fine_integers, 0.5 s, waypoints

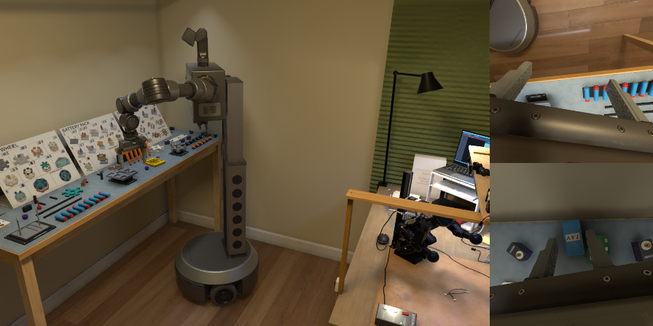R -19 -675 55, -25 -49 -84, -89 45 0, 42. L 451 370 203, 0 0 -100, 85 53 0, 110. Base. Camera 328 2237 900, -21 -91 -36, -97 22 0
-1911,-67471,5549,13685,-22303,4149,4239,45062,36959,20326,-15250,-27420,-28,11000,0,0,0

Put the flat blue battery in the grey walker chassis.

-2945,-69173,2600,13378,-22563,3937,4239,45028,36996,20311,-15250,-27424,-28,11000,1,-2,2
